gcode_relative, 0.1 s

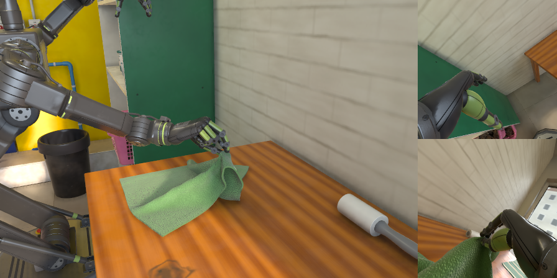R 514 -650 137, 65 -45 -62, 51 -35 79, 1, tips 14 35 126, 24 48 125, 7 53 127, -10 42 57, -22 41 52. L 425 -41 461, 0 0 -100, -100 0 0, 96, tips 15 12 123, 21 -106 124, 4 -106 125, -13 -107 122, -28 -104 102. Camera 192 -1369 469, 34 87 -36, 93 -37 -2

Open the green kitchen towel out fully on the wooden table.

T1 G91 G1 X-3.5 Y0.6 Z-4.0 A0.4 B0.5 C0.0 S0.0
